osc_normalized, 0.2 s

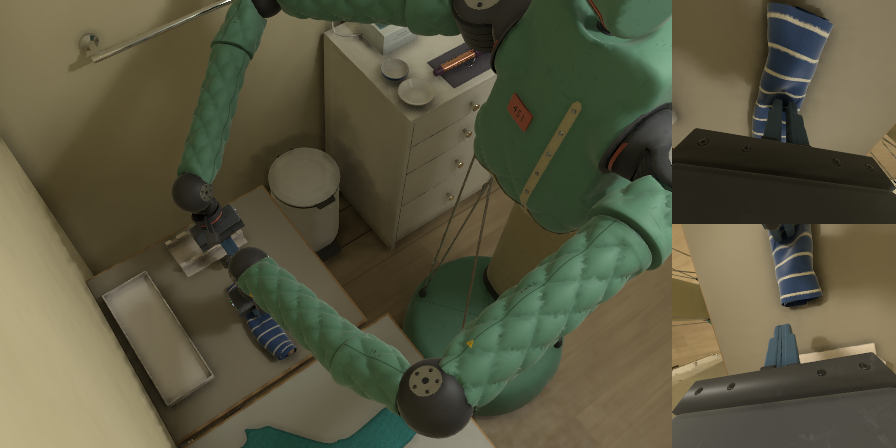R 686 -303 859, -16 41 -90, 98 1 -18, 0. L 704 -162 828, 0 0 -100, -100 0 0, 7. Base. Camera 908 455 2224, -29 -44 -85, -84 55 0

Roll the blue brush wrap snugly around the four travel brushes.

[0.000, 0.000, 0.000, 0.000, 0.000, 0.000, 0.92, 0.022, 0.000, -0.002, 0.000, 0.000, 0.000, 0.84, 0.000, 0.000, 0.000]
